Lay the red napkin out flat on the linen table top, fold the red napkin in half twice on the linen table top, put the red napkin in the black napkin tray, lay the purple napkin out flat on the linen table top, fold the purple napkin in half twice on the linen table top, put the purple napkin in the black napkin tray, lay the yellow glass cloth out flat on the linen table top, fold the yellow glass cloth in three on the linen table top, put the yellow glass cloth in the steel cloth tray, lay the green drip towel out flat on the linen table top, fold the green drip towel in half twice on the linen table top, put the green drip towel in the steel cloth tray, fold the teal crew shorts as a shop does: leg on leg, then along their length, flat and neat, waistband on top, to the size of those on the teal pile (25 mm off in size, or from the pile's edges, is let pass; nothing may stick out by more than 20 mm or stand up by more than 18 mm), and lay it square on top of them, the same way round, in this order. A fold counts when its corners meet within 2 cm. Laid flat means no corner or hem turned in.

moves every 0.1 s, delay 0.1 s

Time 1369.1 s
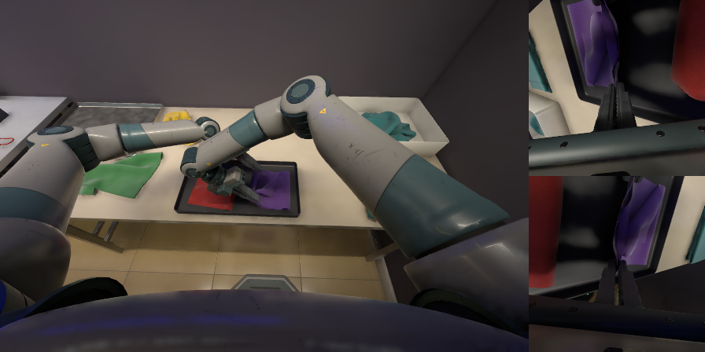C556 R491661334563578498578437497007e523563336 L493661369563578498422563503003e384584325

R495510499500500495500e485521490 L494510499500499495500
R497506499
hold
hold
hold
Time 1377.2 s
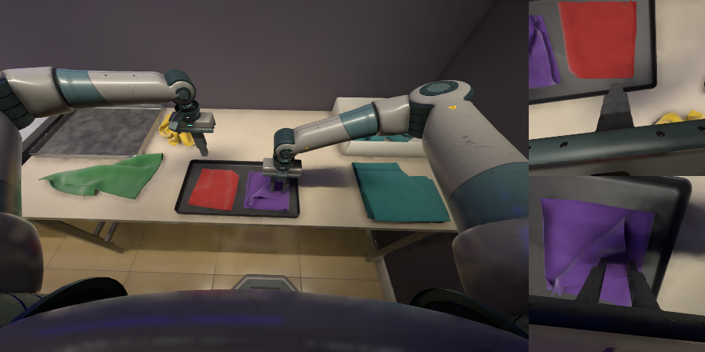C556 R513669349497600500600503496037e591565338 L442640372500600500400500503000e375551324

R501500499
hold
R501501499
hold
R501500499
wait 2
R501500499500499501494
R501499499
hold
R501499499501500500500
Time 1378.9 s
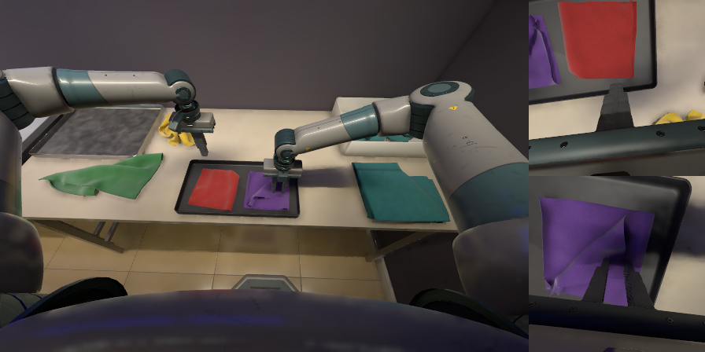C556 R513669349497600500600503497027e591565338 L442640372500600500400500503000e375551324

hold
R501499499
R501499499
R501499499500500500496
hold
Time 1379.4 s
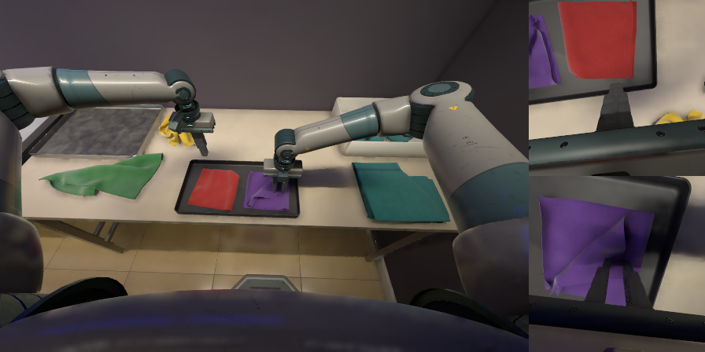C556 R513669349497600500600503497019e591565338 L442640372500600500400500503000e375551324

R501500499
hold
R501499499500500501495
hold
R502499499
hold
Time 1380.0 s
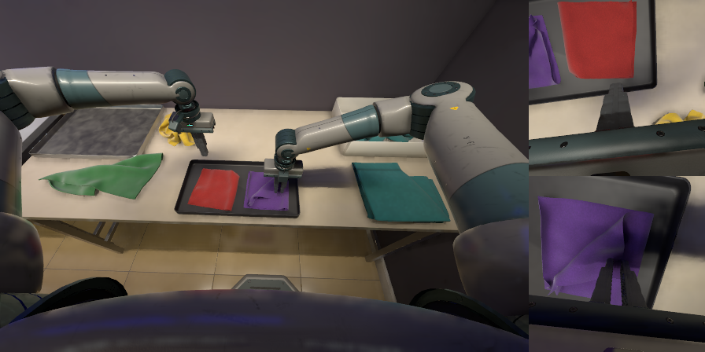C556 R513669349497600500600503497014e592565338 L442640372500600500400500503000e375551324

hold
hold
R501499499501500500497
hold
hold
hold
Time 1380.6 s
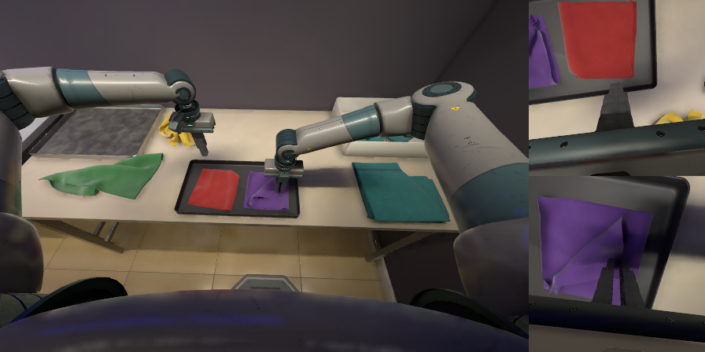C556 R514669349497600500600503497011e592565337 L442640372500600500400500503000e375551324

R501500499
R501500499500500500497
R501499499
R501499499500500500503
hold
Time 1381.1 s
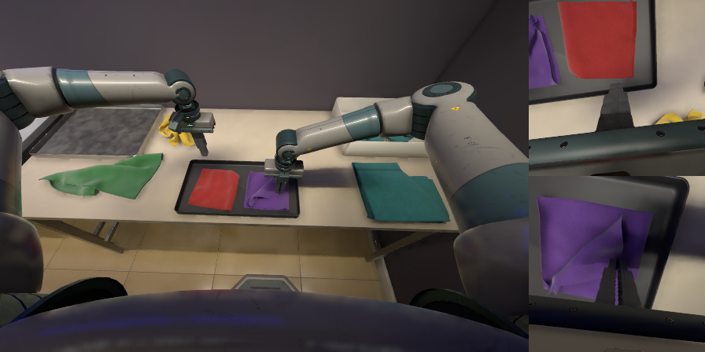C556 R514669349497600500600503497006e592565337 L442640372500600500400500503000e375551324

R501499499500500500495
R502499499
hold
hold
hold
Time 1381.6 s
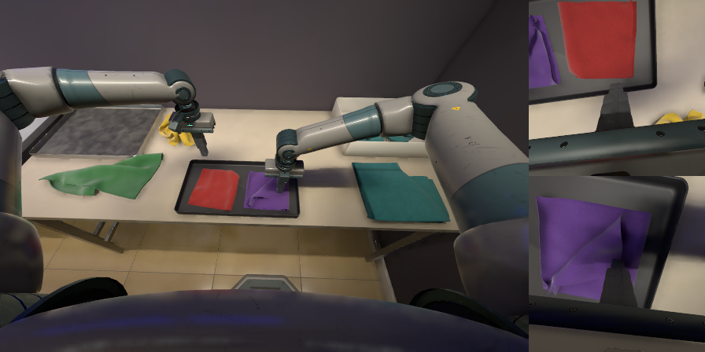C556 R514669349497600500600503497000e592565337 L442640372500600500400500503000e375551324

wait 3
R501497499
R501493499500500500514
R501489499500500500507
R501486499500500501506
R500485499500500504500
R500485500500500509506
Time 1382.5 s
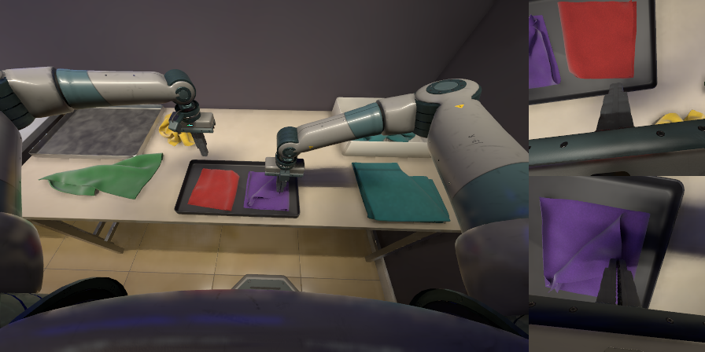C556 R514666349497600500600503497007e593563337 L442640372500600500400500503000e375551324

R501486501500500514500
R503487502501500517505
R505488503501500519500
R507489504501500520505
R507490505501500520500
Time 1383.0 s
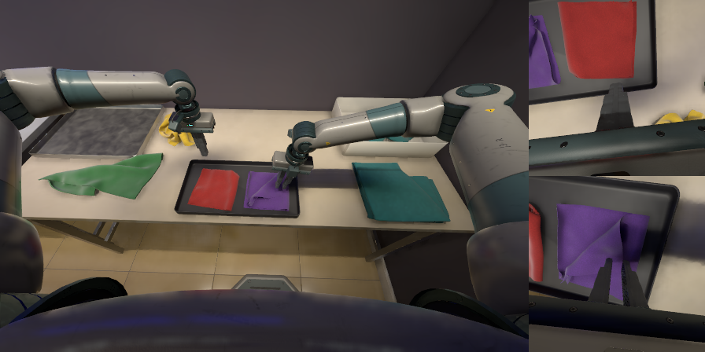C556 R515661349479598501598521497018e606564332 L442640372500600500400500503000e374551324

R508492505501500520500
R506494504501500520500
R505496504501500520503
R503497504501500520500
R503499504501500520500
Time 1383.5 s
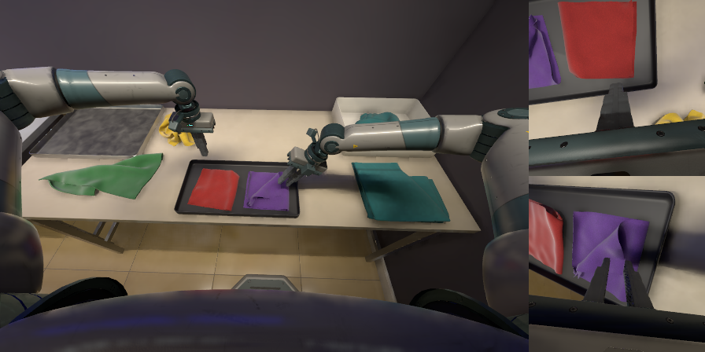C556 R517658352452588501588548498026e623569320 L442640372500600500400500503000e374551324

R502500503501501520500
R503503503501501520500
R502504503501501520500
R502505503501500519505
R502505502501500517500
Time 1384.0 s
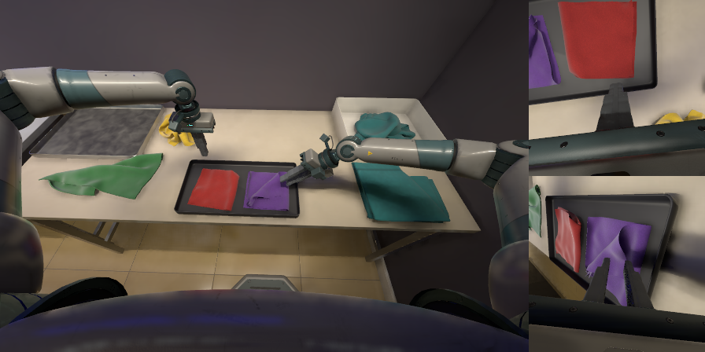C556 R518659353430571502571570497026e632580309 L442640372500600500400500503000e374551325

R501505502501500513500e503529481
R500503501501500509497
R500501500
hold
hold
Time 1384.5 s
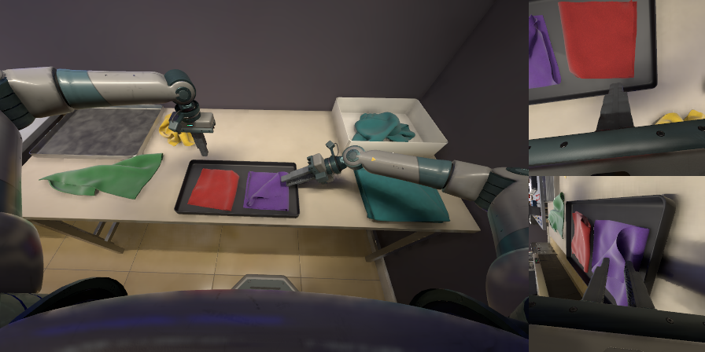C556 R518661354418558502558582498028e634591302 L441640372500600500400500503000e374551325

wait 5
R499499499
R498499499
hold
hold
hold
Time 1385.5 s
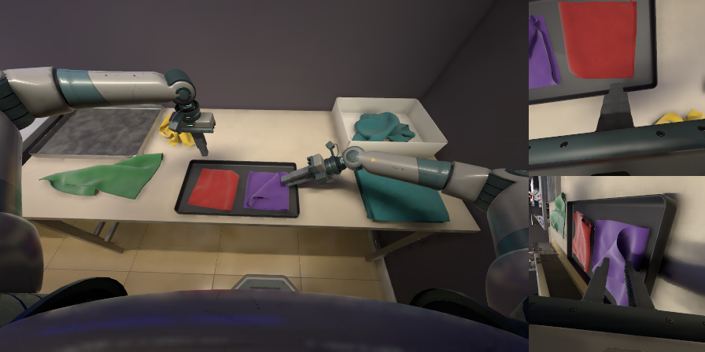C556 R518661354418557502557582498028e634592301 L442640372500600500400500503000e374551325

R500499501500500500505
R499500504500500500504
R499501508
R497501511500500500503
R496502511
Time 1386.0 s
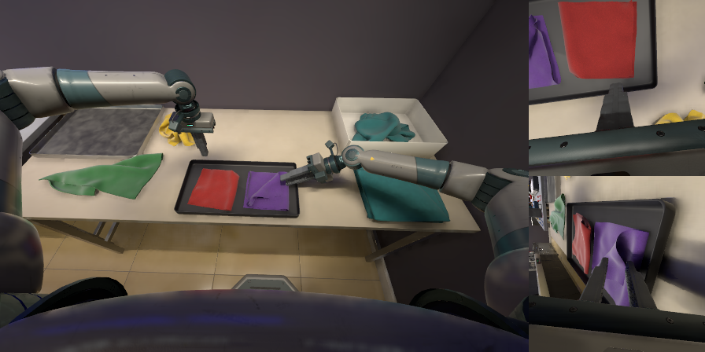C556 R518661356418557502557582498032e633592302 L441640372500600500400500503000e374551325

R493502510
R492502506
R490502503
R489501501
R488501500
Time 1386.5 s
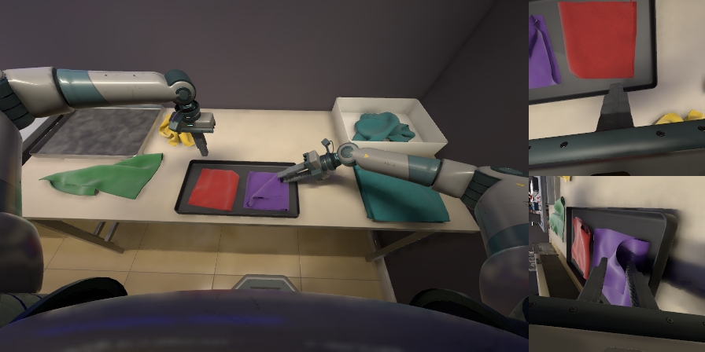C556 R515663360418557502557582498035e630594305 L442640372500600500400500503000e374551325

R488500500
R488500500
R489499499
R490498497
R492496495
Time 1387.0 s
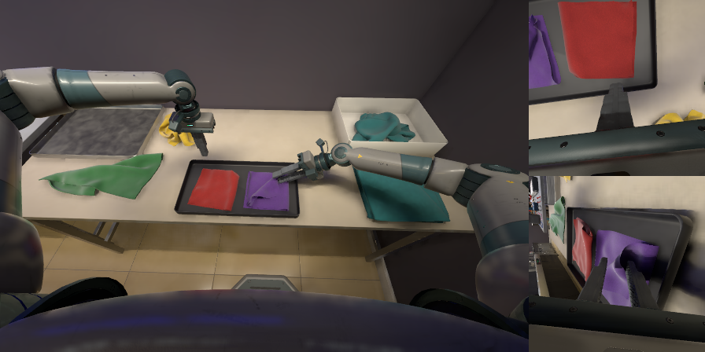C556 R510663360418557502557582498035e627595307 L442640372500600500400500503000e374551325

R494494493e499493505
R496494491
R498494490
R498496489
R499497488
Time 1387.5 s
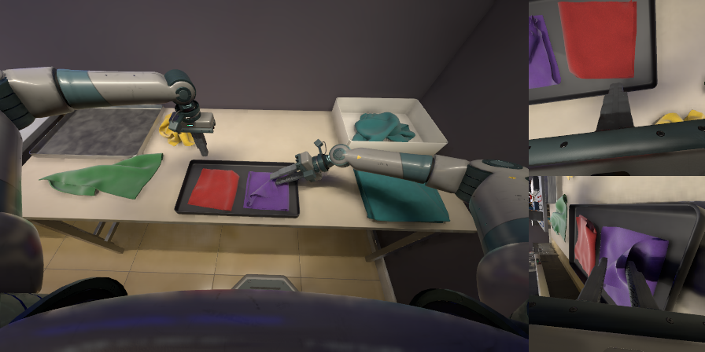C556 R508661357418557502557582498035e627592308 L442640372500600500400500503000e374551325

R499497487
R499498487
R499498487
R499499487
R500499489
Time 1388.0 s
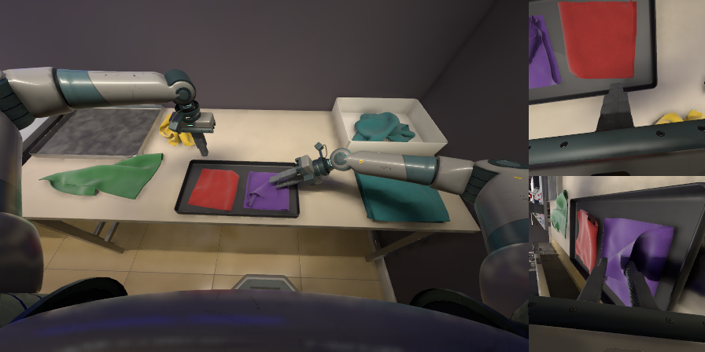C556 R507661352418557502557582498035e629591307 L442640372500600500400500503000e374551325

R500499491
R500499494
hold
hold
hold
R499500498500500500503
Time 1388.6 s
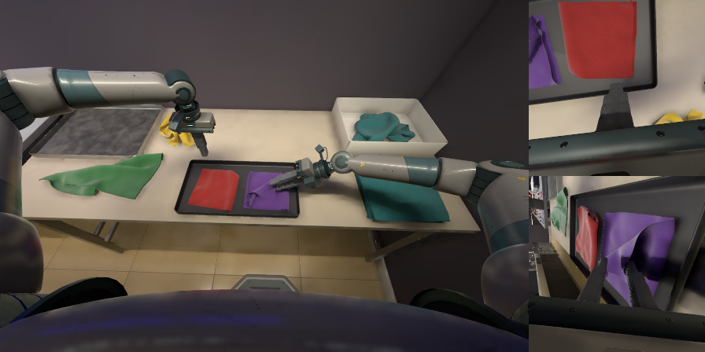C556 R507661350418557502557582498035e630590306 L442640372500600500400500503000e374551325

R499502498
R499504498500500500495
R499505498500500500491
R497505498
R496504498500500500496
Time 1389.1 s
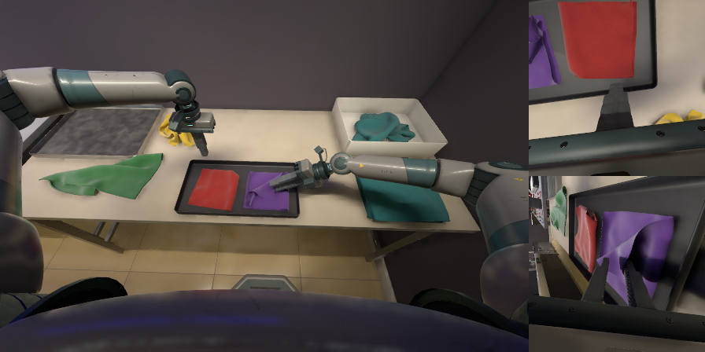C556 R507662349418557502557582498029e630591306 L442640372500600500400500503000e374551325

R494504499
R494504499500501499486
R495504499
R497504499
R500504499
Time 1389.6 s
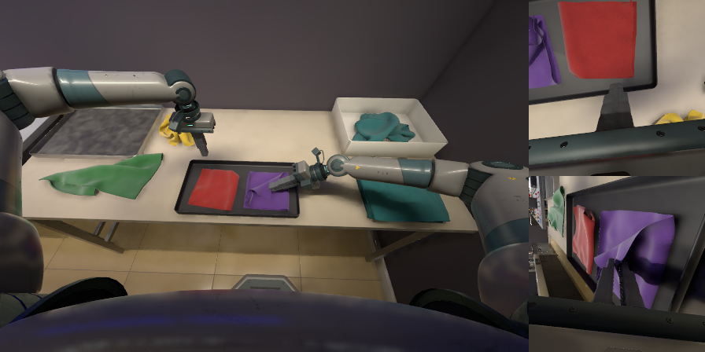C556 R505664349418558503558582498011e628592307 L442640372500600500400500503000e374551325

R502503499
hold
R501499499501500500497
hold
hold
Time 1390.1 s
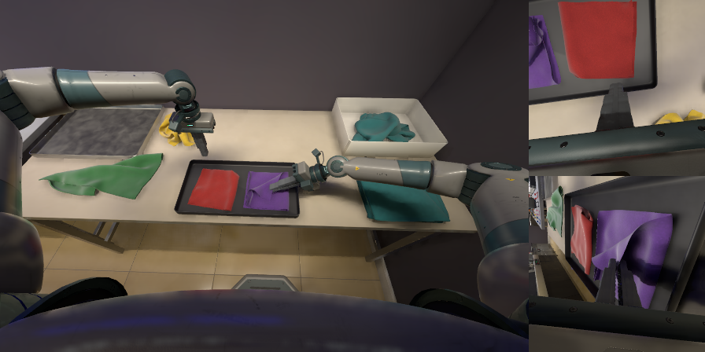C556 R505665349418558503558582498005e628593307 L442640372500600500400500503000e374551325

hold
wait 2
R500499499500500500495
R501500499
hold
hold
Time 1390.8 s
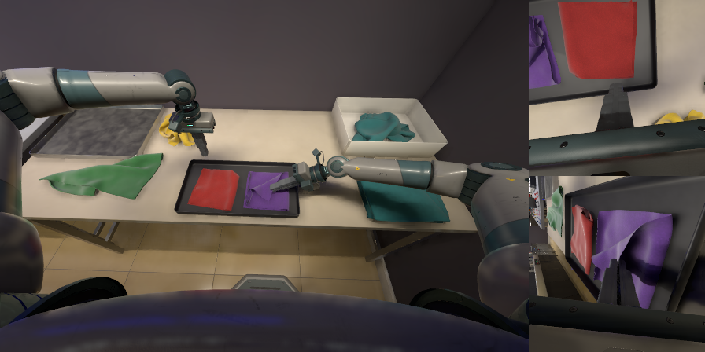C556 R506665349418558503558582498002e628593307 L442640372500600500400500503000e374551325

hold
R500498499
hold
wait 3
R499497499500502498500
R500494500499504495500
